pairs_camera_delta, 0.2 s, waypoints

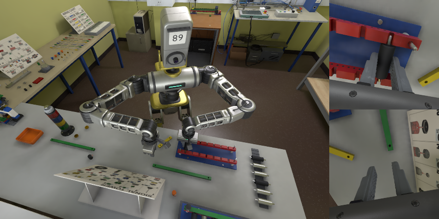R -59 219 798, 4 67 74, -24 73 -64, 28. L 131 215 920, 4 67 74, -97 -15 19, 23. Base. Camera 1665, -4 -67 -74

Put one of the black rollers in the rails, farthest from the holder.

R: position x=+0 y=+0 z=+0 | L: grip=+15 | base forward=+0 left=+0 turn_left=+0.0
